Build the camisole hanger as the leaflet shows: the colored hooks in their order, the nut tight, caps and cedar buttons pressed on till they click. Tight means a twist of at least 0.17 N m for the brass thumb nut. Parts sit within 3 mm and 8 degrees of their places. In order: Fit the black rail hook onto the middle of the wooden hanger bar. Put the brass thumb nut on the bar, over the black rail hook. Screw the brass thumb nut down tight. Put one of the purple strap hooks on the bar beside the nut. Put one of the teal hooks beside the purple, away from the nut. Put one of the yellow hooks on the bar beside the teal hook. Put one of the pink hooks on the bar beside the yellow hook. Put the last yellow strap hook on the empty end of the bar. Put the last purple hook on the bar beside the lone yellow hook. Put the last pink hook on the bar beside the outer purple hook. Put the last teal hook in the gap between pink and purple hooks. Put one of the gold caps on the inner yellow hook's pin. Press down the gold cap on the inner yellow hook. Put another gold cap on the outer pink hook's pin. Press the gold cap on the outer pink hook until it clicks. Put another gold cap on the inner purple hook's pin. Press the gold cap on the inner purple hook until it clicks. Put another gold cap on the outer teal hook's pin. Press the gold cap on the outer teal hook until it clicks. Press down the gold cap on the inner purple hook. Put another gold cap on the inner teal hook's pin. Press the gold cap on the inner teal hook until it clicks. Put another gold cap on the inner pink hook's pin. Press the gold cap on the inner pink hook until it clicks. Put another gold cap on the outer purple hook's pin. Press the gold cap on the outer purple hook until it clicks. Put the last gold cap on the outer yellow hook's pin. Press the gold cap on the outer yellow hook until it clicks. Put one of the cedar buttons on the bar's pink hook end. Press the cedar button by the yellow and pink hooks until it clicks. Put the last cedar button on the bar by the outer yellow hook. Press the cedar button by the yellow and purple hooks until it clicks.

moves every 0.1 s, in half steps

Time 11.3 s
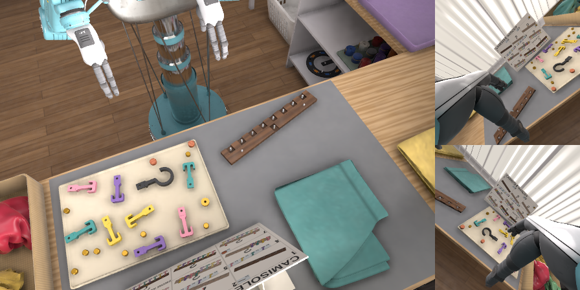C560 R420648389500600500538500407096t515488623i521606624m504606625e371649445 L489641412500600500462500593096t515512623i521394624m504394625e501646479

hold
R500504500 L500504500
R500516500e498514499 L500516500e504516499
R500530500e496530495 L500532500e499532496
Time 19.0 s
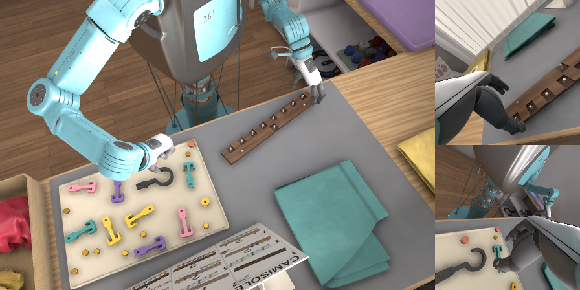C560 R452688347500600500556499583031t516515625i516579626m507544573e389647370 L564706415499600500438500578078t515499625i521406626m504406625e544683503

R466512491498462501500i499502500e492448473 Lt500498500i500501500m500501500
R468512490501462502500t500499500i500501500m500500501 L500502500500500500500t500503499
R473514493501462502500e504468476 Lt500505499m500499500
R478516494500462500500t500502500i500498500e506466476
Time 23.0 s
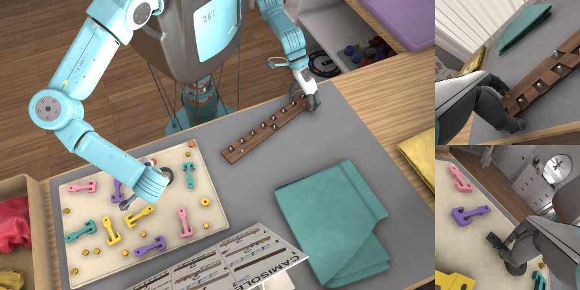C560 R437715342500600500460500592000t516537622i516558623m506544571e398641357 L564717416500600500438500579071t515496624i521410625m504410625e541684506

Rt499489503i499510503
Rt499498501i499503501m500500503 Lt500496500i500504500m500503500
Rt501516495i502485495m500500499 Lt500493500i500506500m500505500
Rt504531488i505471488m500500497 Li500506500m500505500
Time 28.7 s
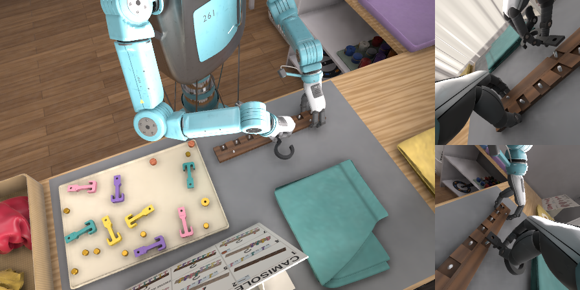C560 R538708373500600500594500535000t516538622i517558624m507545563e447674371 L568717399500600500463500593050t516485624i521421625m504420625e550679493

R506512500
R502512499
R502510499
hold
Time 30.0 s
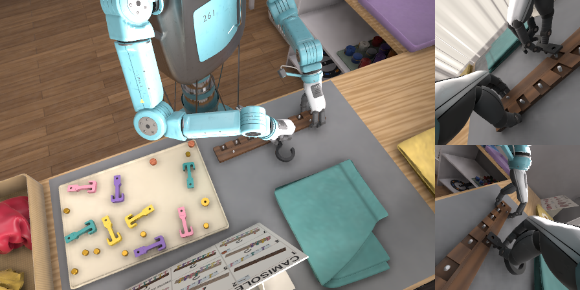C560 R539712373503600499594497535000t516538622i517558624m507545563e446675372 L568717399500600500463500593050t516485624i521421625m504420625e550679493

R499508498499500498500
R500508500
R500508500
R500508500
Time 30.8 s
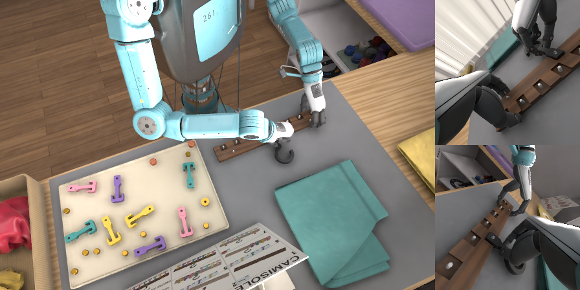C560 R539716373504600499594497535000t516538622i517558624m507545563e445676373 L568717399500600500463500593050t515485624i521421625m504420625e550679493

R500508500
R500508500
hold
hold
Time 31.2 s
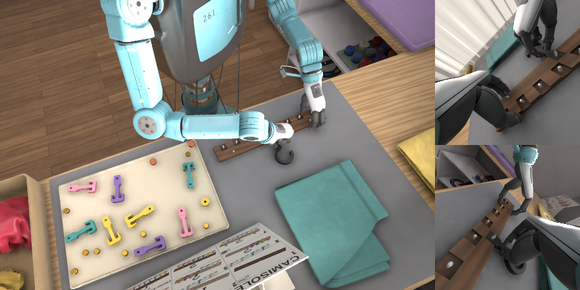C560 R539717373504600499594497535000t516538622i517557624m507545563e445676374 L568717399500600500463500593050t515485624i521421625m504420625e550679493

hold
Rt502513495i502486494
Rt500499500i500499500
Ri500501500
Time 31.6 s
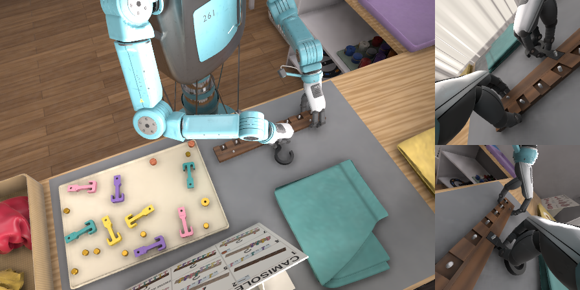C560 R539717373504600499594497535000t515536623i516558624m507545563e445676374 L568717399500600500463500593050t515485624i521421625m504420625e550679493

Rt500499500i500502500
Rt500499500i500502500
Rt500498500i500502500
Rt500488501i499510501m500498503
Ri499510501m500497504
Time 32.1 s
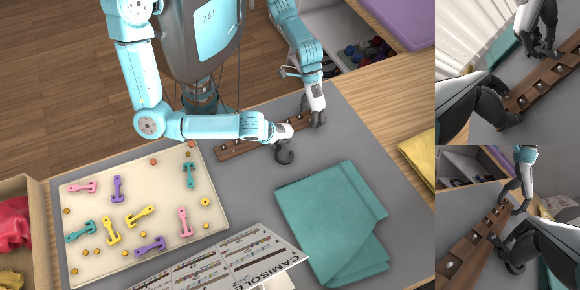C560 R539717373504600499594497535007t515532623i516563624m507544564e445676374 L568717399500600500463500593050t515485624i521421625m504420625e550679493

Ri499507501m500498507
Rt500495500m500500506
Rt500496501m499501506
hold
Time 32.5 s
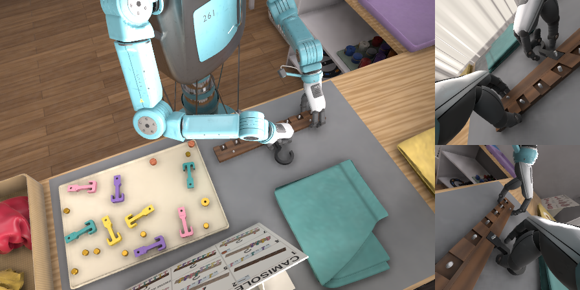C560 R539717373504600499594497535018t515523624i515570625m507543571e445676374 L568717399500600500463500593050t515485624i521421625m504420625e550679493

R500494500
R498482499m500501502
R494468493t501500500m500501501
R489462489t500501500
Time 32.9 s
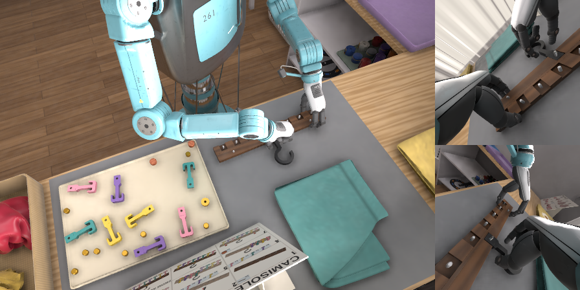C560 R538715373504600499594497535021t515521625i515570626m506543574e445675372 L568717399500600500463500593050t515485624i521421625m504420625e550679493

R481460485500498500500
R475462478500496500500t500501500
R466466468501492502500
R458470462501488504500
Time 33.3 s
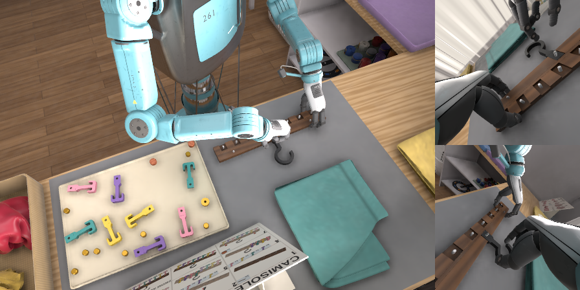C560 R533706368504600499593497538020t515522625i515570626m506544574e441672368 L568717399500600500463500593050t515485624i521421625m504420625e550679493

R455474459501488504500
R455478457501488502500
R460478459501486502500
R463480465501486504500
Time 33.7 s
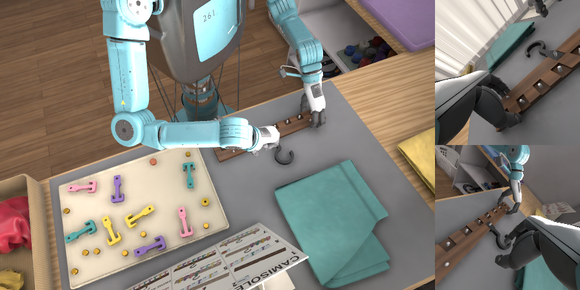C560 R523700359502600500589498546020t515522625i515570626m506544574e435667362 L568717399500600500463500593050t515485624i521421625m504420625e550679493

R469480471501488504500
R475482478501490502500
R486488485501494502500
R494496493
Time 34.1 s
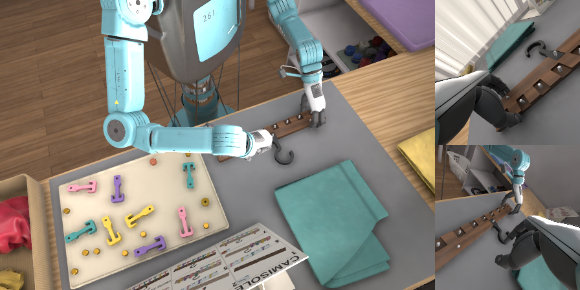C560 R518697354501600500585499553020t515522625i515570626m506544574e433663358 L568717399500600500463500593050t515485624i521421625m504420625e550679493

hold
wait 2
Ri500502500m500500501
Rt500492501i501511502m500501509
Rt500480502i502519502m499514535
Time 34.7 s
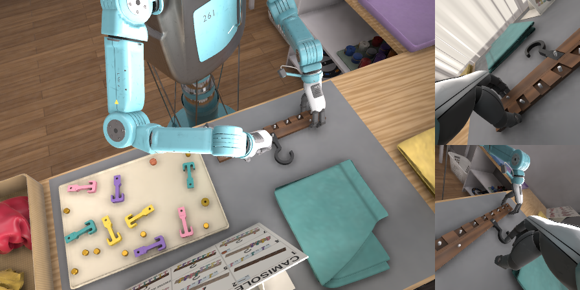C560 R518697354500600500585500553027t515518625i516578627m506543580e433663358 L568717399500600500463500593050t515485624i521421625m504420625e550679493

Rt500471499i505528499m499537547
Rt500474497i507524497m500558538
Ri506516497m501543517
Rt500492498m501525502
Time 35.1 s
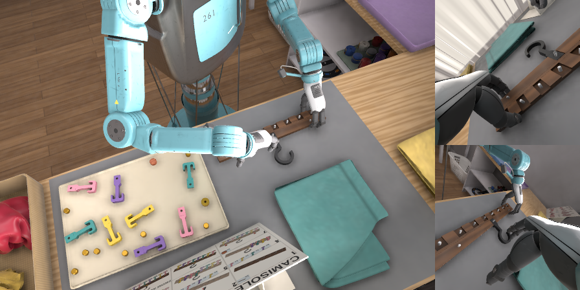C560 R518697354500600500585500553096t515490624i523605624m506597626e433663358 L568717399500600500463500593050t515485624i521421625m504420625e550679493

Rm501512499
Rm501508500
R498500499500498500500t500504501i500497501m500499500
R490502493t500507502i500498501
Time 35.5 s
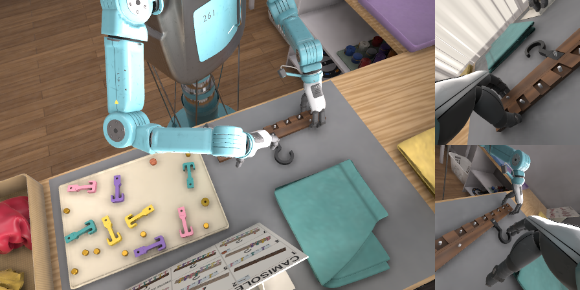C560 R517697354500600500585500553096t515490624i523603625m506603625e433663358 L568717399500600500463500593050t515485624i521421625m504420625e550679493

R479504485500496500500t500513503i500495501m500492500
R469506478500492500500t500506500m500497500
R462508469500490500500t500505499i501495499m500495500
R454506463500488500500t500499499i501491500m500495500 Li498524495m502513497
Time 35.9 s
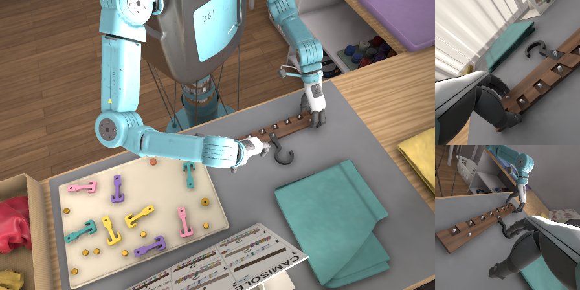C560 R510698348500600500581500558083t515500625i524597626m506597625e428661357 L568717399500600500463500593050t515485624i521421625m504420625e550679493

R445504459500488500500t500503499i500495499m500492500
R440504455500488500500t500505500i500495500m500495500e470484496
R438504451500488500500t500507500i500494500m500493500
R437506451501488502500t500510500i500489500m500490500
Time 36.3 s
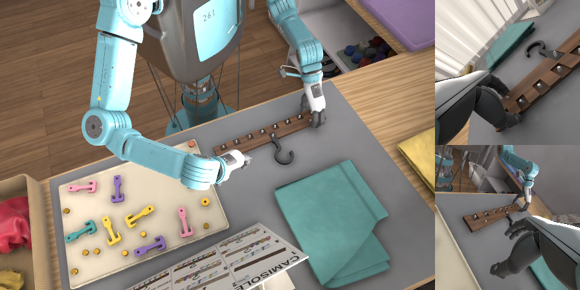C560 R497699339501600500576499565069t515505624i524588625m506589625e422658356 L568717399500600500463500593049t515485624i519421625m506420625e550678493

R437508453501488502500t500506500i500497500m500497500
R442512456498488501500t501517499i499493500m500493499
R449514458498488501500t500502500i500496500m500497500
R457516464500488500500t500503500i500491500m500491500
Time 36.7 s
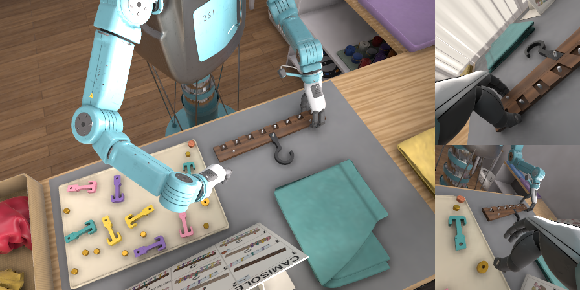C560 R486701330501600500570500571050t516517624i523581625m506582625e417654355 L567717399500600500463500593049t515485624i519421625m506420625e550678493

R465520472501488502500t499502500i500495500m500496501
R476524482501488502500i500495500m500495500
R484524488498488501500m500497500
R490522493498490501500t500505499i500496499m500496499
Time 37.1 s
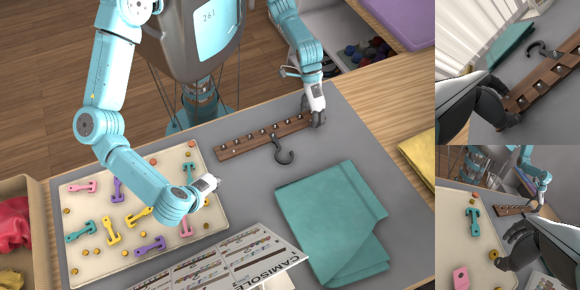C560 R480706326500600500563500578042t515518624i524575625m506575625e418653354 L568717399500600500463500593049t515485624i519421625m506420625e550678493

R495520495t501513498i500492499m500493498
R499512498500498500500t500501500i500499500m500499500
Rt500497501i500503501 Lt503466491i501523495m499512497
hold
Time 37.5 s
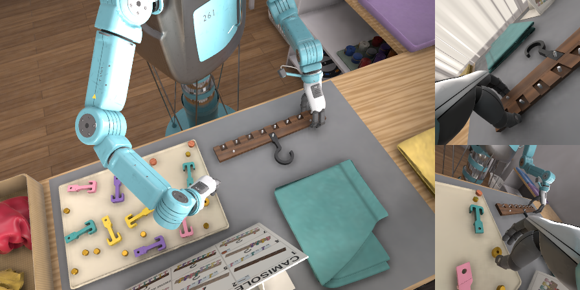C560 R480708325500600500562500579035t515522624i524572625m506573625e420654354 L568717399500600500463500593049t515485624i520421625m506420625e550678493

Ri500502500
hold
R499504498
R499510498
R499514498
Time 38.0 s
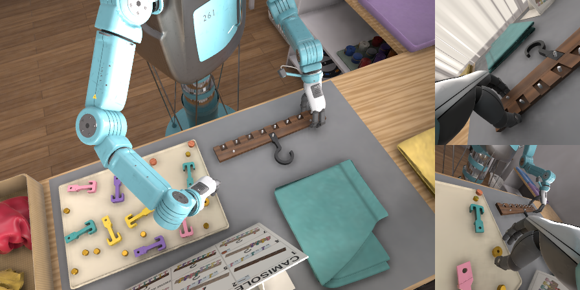C560 R480709325500600500562500579039t515520624i524574625m506574625e420654354 L568717399500600500463500593050t515485624i521421625m505420625e550678493

R499516498
R499518498
R498520499
R498518499
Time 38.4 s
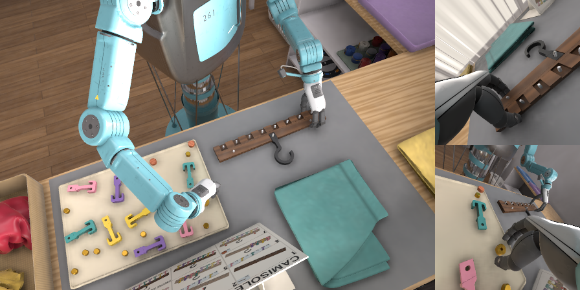C560 R480713325500600500562500579039t515520624i524574625m506574625e421655354 L568717399500600500463500593050t515485624i521421625m505420625e550678493

R500516500
R500510500
R500504500
hold
Rt500503500i500498500m500498500
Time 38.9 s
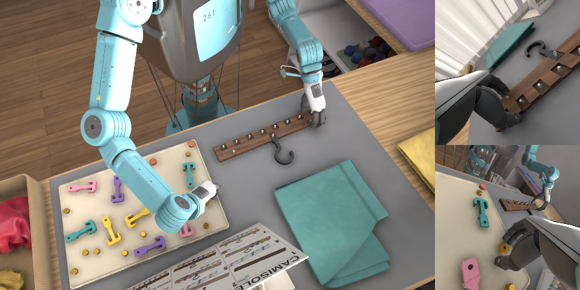C560 R479715325500600500562500579039t515520624i524574625m506574625e422656355 L568717399500600500463500593050t515485624i521421625m505420625e550678493

Rt500505500i500495500m500496500
Rt500505500m500496500
Rt500505500i500495500m500496500
Rt500504500i500495500m500496500
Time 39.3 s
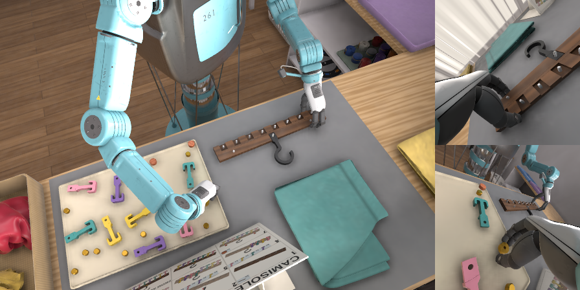C560 R479715325500600500562500579029t515525624i524568625m506569625e422656355 L568717399500600500463500593050t515485624i521421625m505420625e550678493

Rt500504500m500496500
Rt500504500i500495500m500496500
Rt500505500i500495500m500496500
Rt500505500i500495500m500496500
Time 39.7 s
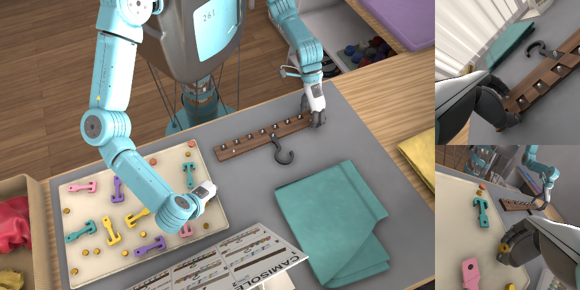C560 R479715325500600500562500579021t515528625i524564626m506564625e422656355 L568717399500600500463500593049t515485624i521421625m505420625e550678493

Rt500500499i500501500m500496500
Rt500505498i500497499m500499499
Rt501515496i499492498m500495498
Rt502521494i498489497m500493497
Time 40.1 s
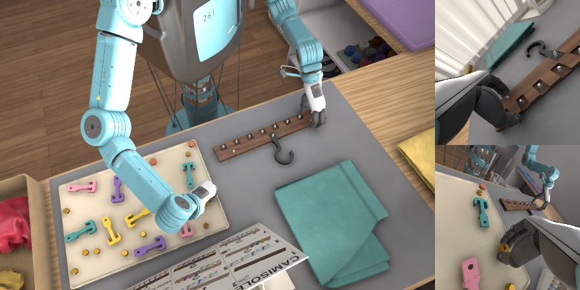C560 R479715325500600500562500579019t515530624i524563626m506563625e422656355 L568717399500600500463500593050t515485624i521421625m505420625e550678493

Ri498490497
Rm500492497 Lt504466491
Ri498489496m500491496
R500494500t502519494
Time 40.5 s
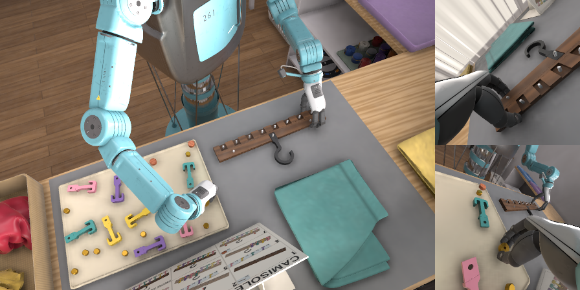C560 R479715325500600500562500579017t515531624i524562625m506563625e422656355 L568717399500600500463500593050t516485624i521421625m505420625e550678493

R502488501
R503482503500496500500t502520493
R505482505500490500500t502521493
R511480509500484500500i498489496m499491496
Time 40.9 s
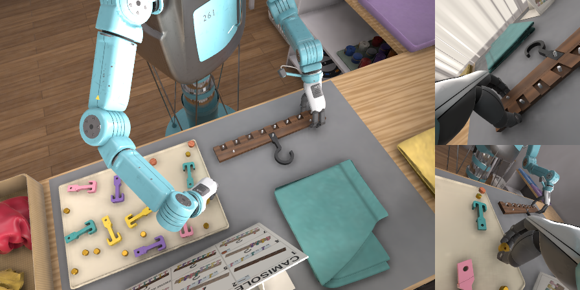C560 R480712325500600500558500582017t515531624i524562625m506563625e422655354 L568717399500600500463500593050t516485624i521421625m505420625e550678493

R514478515500478500500t502522492m499490496
R520478519501474502500t503522492i498488496
R525480524501472502500t503523492
R532480533500470500500
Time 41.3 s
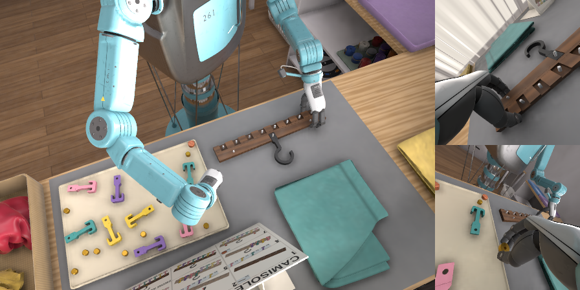C560 R485707330500600500541500591017t515531624i524562625m506563625e426655353 L568717399500600500463500593050t516485624i521421625m505420625e550678493

R537480537500468500500m500489496
R545480543502468499500t503524491
R549482549502470499500i498487495m500489495e539496489
R554486553500470500500t503525491e540492489
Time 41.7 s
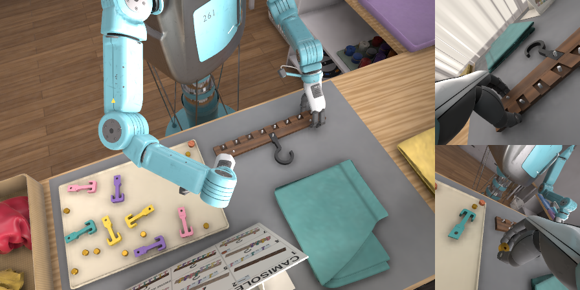C560 R495703340500600500519500598016t515531624i524562625m506563625e434655351 L568717399500600500463500593050t516485624i521421625m505420625e550679493

R557488557500470500500e547490491
R563488563502470499500e554490493
R562490566500470500500
R562494566500470500500e565492503
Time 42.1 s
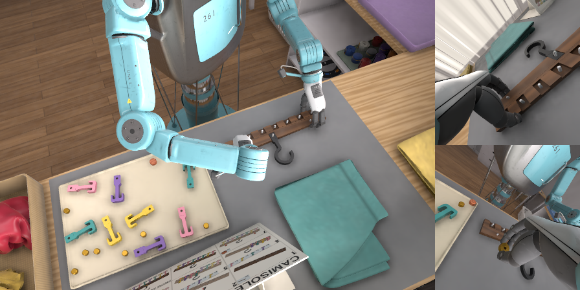C560 R508701353500600500496500600016t515531624i524562625m506562625e445654350 L568717399500600500463500593050t516485624i521421625m505420625e550679493

R562498566502470499500e570488505
R561502564502470499500
R561506562500470500500e576496518
R555508555499470498500e571488517
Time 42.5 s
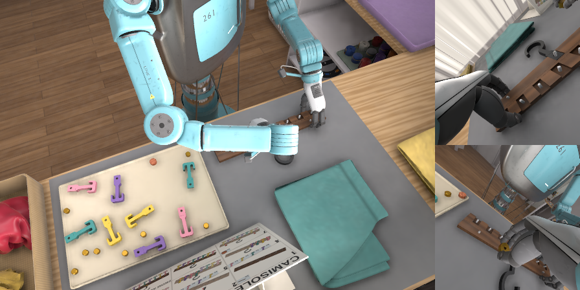C560 R520702365499600500476500597016t515531624i524562625m506562625e461652352 L568717399500600500463500593050t516485624i521421625m505420625e550679493

R549510551499470498500
R544512546500470500500
R541512543500470500500
R534512534500470500500e558486527
